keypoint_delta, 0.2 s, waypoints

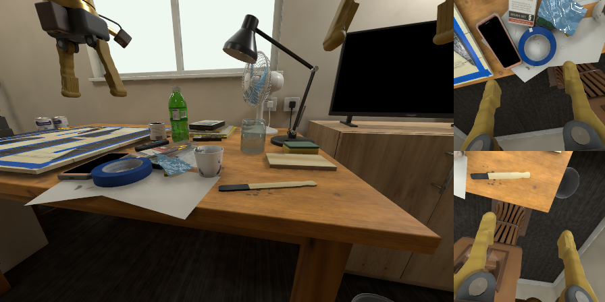R 185 -74 203, 0 100 0, 98 0 -19, 100. L -266 -24 324, 0 100 0, 98 0 -19, 100. Camera 162, 0 30 95, 100 0 0

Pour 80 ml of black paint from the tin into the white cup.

R499508500501499501501500501 L500508500501500501501500501
